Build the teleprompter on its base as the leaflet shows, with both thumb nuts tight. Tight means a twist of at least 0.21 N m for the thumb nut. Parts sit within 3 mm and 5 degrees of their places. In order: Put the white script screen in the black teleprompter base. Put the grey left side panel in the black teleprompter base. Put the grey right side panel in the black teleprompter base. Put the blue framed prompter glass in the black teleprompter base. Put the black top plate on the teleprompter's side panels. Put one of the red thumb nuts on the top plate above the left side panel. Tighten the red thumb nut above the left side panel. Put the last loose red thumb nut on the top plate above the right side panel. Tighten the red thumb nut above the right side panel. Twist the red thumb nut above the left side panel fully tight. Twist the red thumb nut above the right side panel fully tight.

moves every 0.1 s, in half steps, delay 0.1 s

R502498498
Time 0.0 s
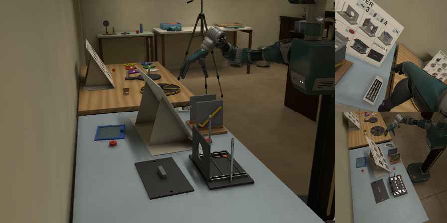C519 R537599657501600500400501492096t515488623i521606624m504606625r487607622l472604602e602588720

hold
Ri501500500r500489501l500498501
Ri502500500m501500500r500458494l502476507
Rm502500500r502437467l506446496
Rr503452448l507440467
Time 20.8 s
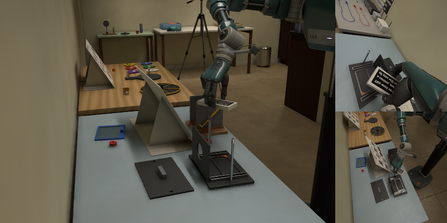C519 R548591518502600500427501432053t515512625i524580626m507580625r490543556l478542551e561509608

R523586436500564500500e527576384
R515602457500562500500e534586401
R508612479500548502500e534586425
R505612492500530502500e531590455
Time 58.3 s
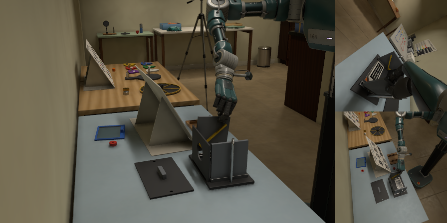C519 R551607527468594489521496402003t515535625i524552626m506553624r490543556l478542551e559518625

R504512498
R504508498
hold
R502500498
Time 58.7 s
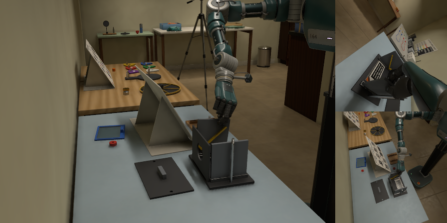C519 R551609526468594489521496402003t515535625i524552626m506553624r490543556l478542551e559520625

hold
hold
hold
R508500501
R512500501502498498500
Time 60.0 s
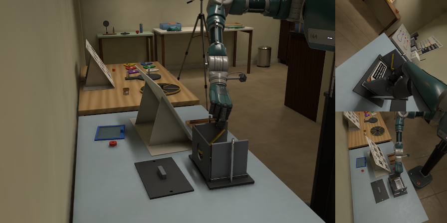C519 R549612526479598492521497402003t515535625i524552626m506553624r490543556l478542551e559512615

Re499514508
R504500500500500500500
hold
hold
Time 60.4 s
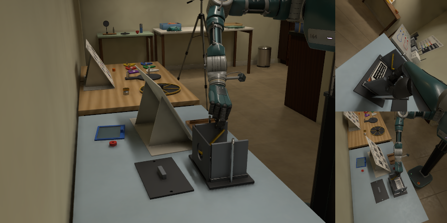C519 R549612526480598492521496402003t515535625i524552626m506553624r490543556l478542551e559512615

Rt501519493m500493496
hold
Rt501510497i499495498m500496498
Rt501500500i500501500m499500500
Rt500499500m499501500
Rt500499500i500504501m500502500
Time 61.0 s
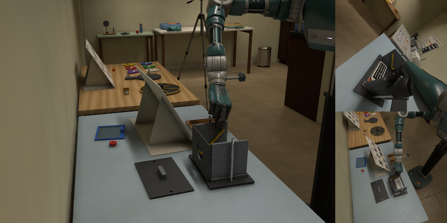C519 R549612526480598492521496402005t515533625i524552626m506554624r490543556l478542551e559512615

Rt500499500m500503500
Rt500499499i501508501m500503500
Rt500494499i501514499m500509501r500498503l501498502
Rt500489499i500518499m500514501r500497504l500499503
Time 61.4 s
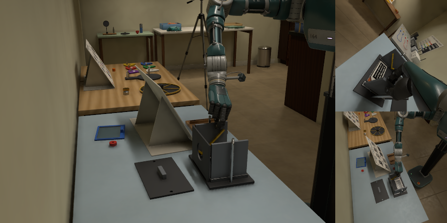C519 R549612526480598492521496402014t515530625i524558628m506559624r490542557l478541552e559512615

Rt500490500i499515498m501514501r500498506l500498505
Rt500495500m501508500l500499504
Ri500503500l500500502
Rr500500502l501500502
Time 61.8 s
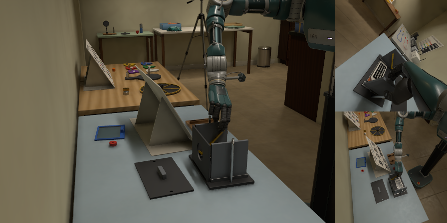C519 R549612526480598492521496402037t515521624i523573626m507572625r490540563l478540557e559512615

Rr500500502
Rr500500502
Rr500500502l500500502
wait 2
R506486498t500503500i500497500m500499500e497512516
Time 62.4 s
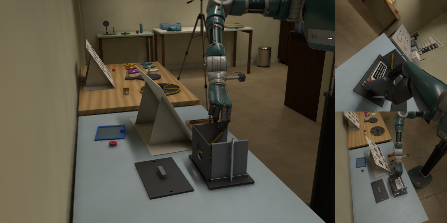C519 R549612526480598492521496402037t515521624i524573626m507572625r490540566l479539560e559512615

R506468500t500507499i500495499m500497499r500500499l500500499e498506526
R504450500t500501500i500499500m500499500r499500500l501500500e499500536
R504438500r500500501e499496536
R504430500i500502500r500500501e500480528
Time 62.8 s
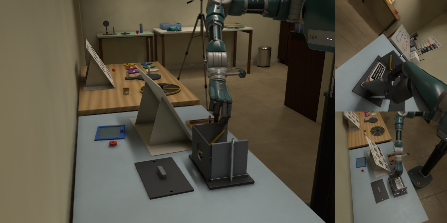C519 R549605526480598492521496402031t515524624i524570625m507570625r490540566l479539559e559511621

R506436500
R506458498
hold
hold
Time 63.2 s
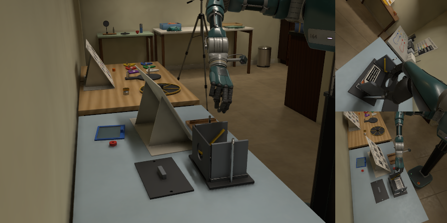C519 R549595526480598492521496402034t515523624i524571625m507571625r490540566l479539560e560507624

hold
hold
R504498500
R504492500e500496500
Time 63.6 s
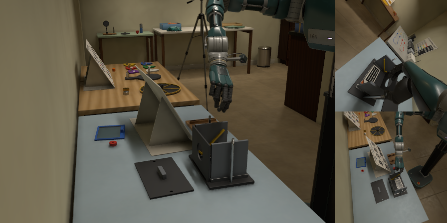C519 R549595526480598492521497402034t515523624i524571625m507571625r490540566l479539560e560507624

R504478500e500484500
R504462498e498472502
R504450500e498464504
R504446500e498458504
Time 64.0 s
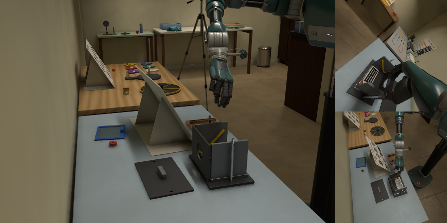C519 R549588526480598492521497402034t515523624i524571625m507571625r490540566l479539560e560501624

R504450500e500456502
R504458498e500462500
R504460498e500466500
R504464498e498470500
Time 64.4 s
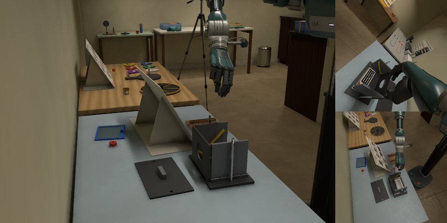C519 R549579526480598492521497402034t515523624i524571625m507571625r490540566l479539560e560492624

R504458500e498464502
R504456500e498460500
R504450500e500456500
R504458500e500464500
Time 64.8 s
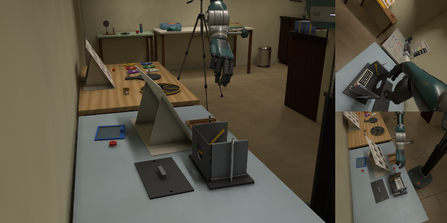C519 R549570526480598492521497402034t515523624i524571625m507571625r490540566l479539560e560483624

R504464498e500470500
R504474500e498478498
Re498486498
hold
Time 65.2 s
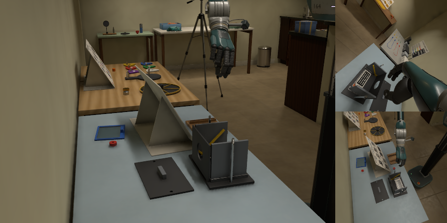C519 R549564526480598492521496402034t515523624i524571625m507571625r490540566l479539560e560477624

hold
hold
hold
B501499501
B504495506
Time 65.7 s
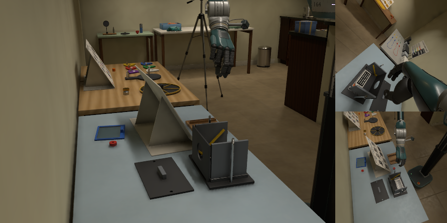C519 R549564526480598492521497402034t515523624i524571625m507571625r490540566l479539560e559477624

B511488515
B519480526
B527472536
B534465546
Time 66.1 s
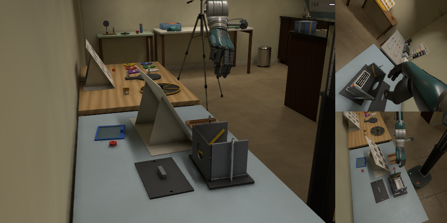C519 R546564522480598491526497404034t515523624i524571625m507571625r490540566l479539560e549477620

B540459553
B545455559
B548452563
B550450566
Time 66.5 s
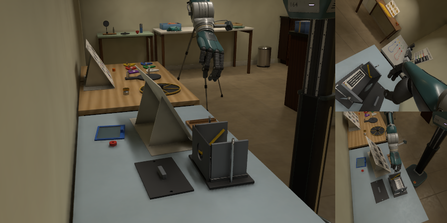C519 R535565511482598488540496409034t515523624i524571625m507571625r490540566l479539560e522477607

B551450567
B550451566
B548453563
B544456559
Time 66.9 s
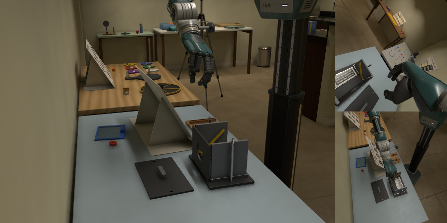C519 R525565495485598485557496418034t515523624i524571625m507571625r490540566l479539560e495477587

B539460553
B533466545
B526473535
B519480525
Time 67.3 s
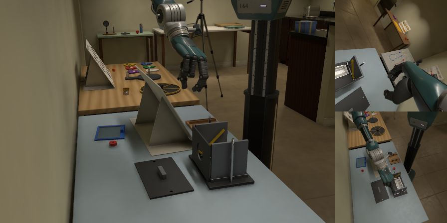C519 R520565482487598483568496427034t515523624i524571625m507571625r490540566l479539560e478476570

B511488515
hold
hold
hold
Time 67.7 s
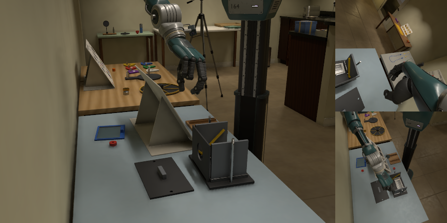C519 R519564478488598483571497430034t515523624i524571625m507571625r490540566l479539560e475476566

hold
hold
hold
hold
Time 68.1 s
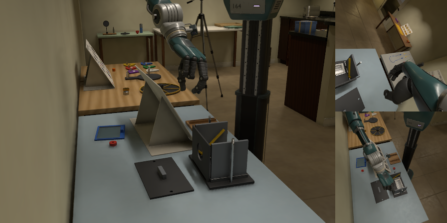C519 R519565478487598483571497430034t515523624i524571625m507571625r490540566l479539560e475477567

hold
hold
hold
R499466512502494500500
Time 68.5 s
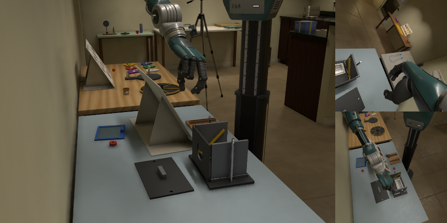C519 R519564478487598483571497430034t515523624i524571625m507571625r490540566l479539560e475477566

R490438527502488498500
R470446556502484498500
R453484586504482498500e455526590
R444512601506480498500e457536598
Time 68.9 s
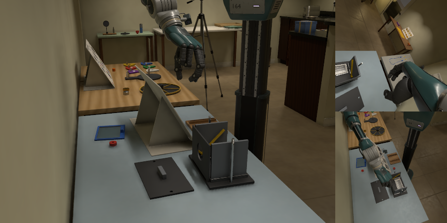C519 R515556486490598483576497436034t515523624i524571625m507571625r490540566l479539560e468478580

R444526601506480498500e465538597
R445534599506480500500
R445534599506480500500
R446532601506480498500
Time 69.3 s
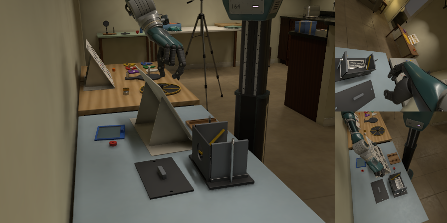C519 R503561506493599485585498447034t515523624i524571625m507571625r490540566l479539560e462486600

R446534601506482498500e493528587
R444534601506482500500e498518578
R443532599506480500500e502514574
R445532599506480500500e505514570
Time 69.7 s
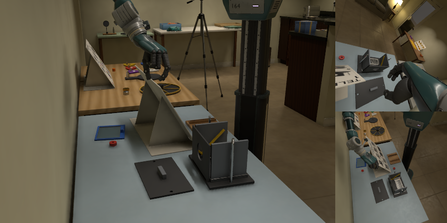C519 R491567527496599487591498459034t515523624i524571625m507571625r490540566l479539560e461490617

R446532601506480500500e507510566
R446532601506482500500e509506560
R443532599506482500500e510506555
R445530597504480502500e510502545
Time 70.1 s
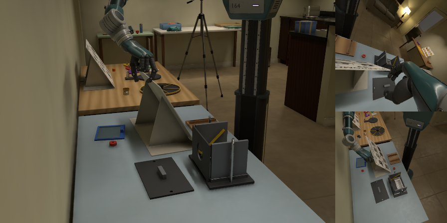C519 R479574547499600490596498471034t515523624i524571625m507571625r490540566l479539560e463492630

R445532599506480502500
R445532599506480502500
R445534599506480500500
R445538599506480502500
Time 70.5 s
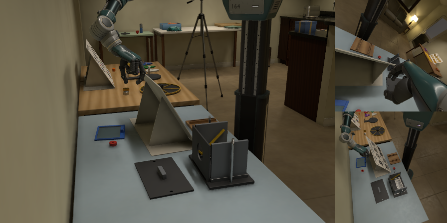C519 R467581567500600493599499485034t515523624i524571625m507571625r490540566l479539560e465493638

R447546594506482502500
R454562584506482502500
R461578569506480502500
R474596548506480504500e486530445
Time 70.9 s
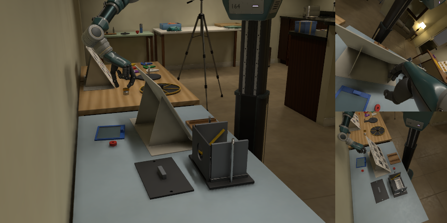C519 R457592586501600497600499498034t515523624i524571625m507571625r490540566l479539560e465496638

R482608531504482504500
R491612515504486504500
R498612506502492502500
R502600500
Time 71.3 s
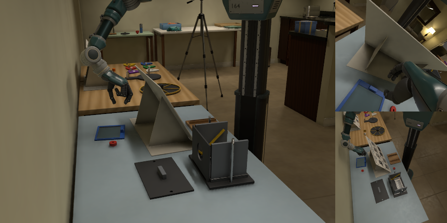C519 R453614592500600500600500510034t515523624i524571625m507571625r490540566l479539560e464506624

R504584502
R504550502
R504520502
hold
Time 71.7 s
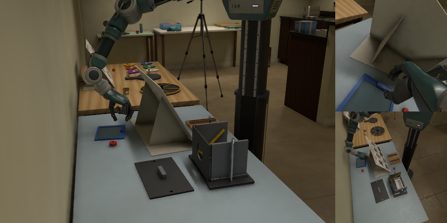C519 R453629592500600500599500510034t515523624i524571625m507571625r490540566l479539560e465516618

hold
hold
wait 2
R504514504e508522497
R507532508e514540495
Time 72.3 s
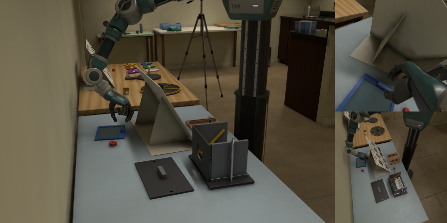C519 R453629592500600500599500510034t515523624i524571625m507571625r490540566l479539560e466517618

R509542509
R506540504
R504530500
R504520500
